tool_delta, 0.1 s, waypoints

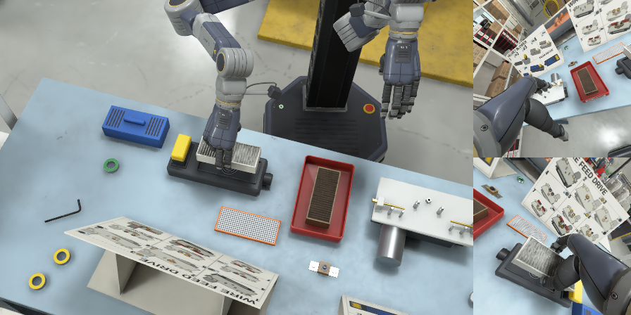R -32 1183 657, 0 100 -1, -27 -1 -96, 54, tips 15 11 124, 24 80 125, 7 81 125, -10 42 56, -22 42 51. L 322 1024 723, 0 100 0, 4 0 100, 96, tips 15 12 123, 21 -106 124, 4 -106 125, -13 -107 122, -28 -104 102. Camera 2165, -1 88 48, 100 1 0

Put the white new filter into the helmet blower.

R500500526500500500486t501524496i499488498m500488497r500500500l501499501 L500500500
